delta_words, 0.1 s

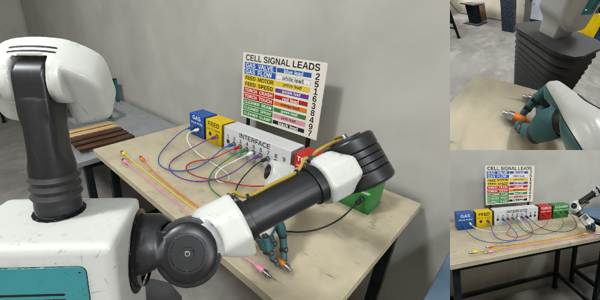R 147 567 569, 32 87 -38, -76 0 -65, 3, tips 17 35 125, 16 60 126, 7 45 62, -10 43 56, -22 42 51. Base. Camera 587, 0 42 91, 100 -1 0

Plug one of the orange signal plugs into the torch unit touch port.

R up 23 ccw 1 close 3t500512496i502488496m500500500r500500500l500500500 B500500500
